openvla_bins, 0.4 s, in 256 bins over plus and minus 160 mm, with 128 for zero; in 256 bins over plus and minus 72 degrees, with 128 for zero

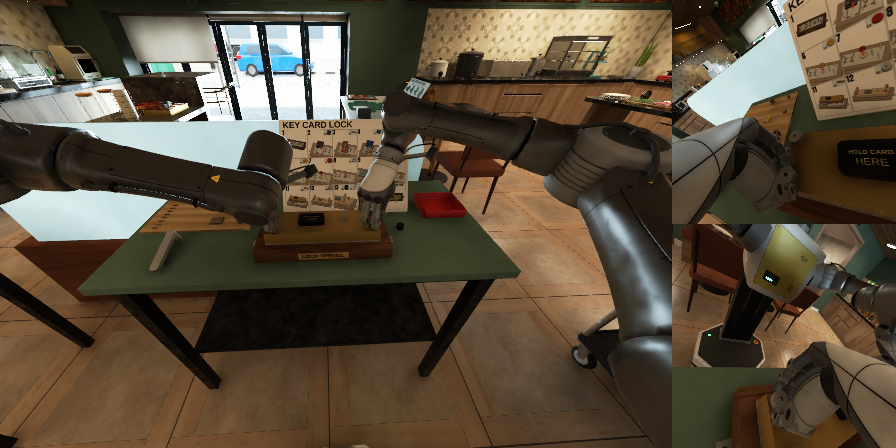R 101 -8 573, 0 79 61, -59 50 -64, 19, tips 15 31 134, 27 67 136, 6 66 135, -11 47 60. L -169 2 562, 0 79 62, 64 47 -60, 19, tips 15 -32 134, 27 -66 135, 6 -68 136, -11 -47 60. Base. Camera 443, 0 -79 -62

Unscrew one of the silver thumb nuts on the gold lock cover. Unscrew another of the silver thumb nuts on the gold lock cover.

128 126 127 129 151 146 67 127 124 128 127 133 128 128 135 129 128 128 129 128 126 127 128 151 146 68 127 132 128 128 123 129 128 123 128 128 128 129 128 128 128
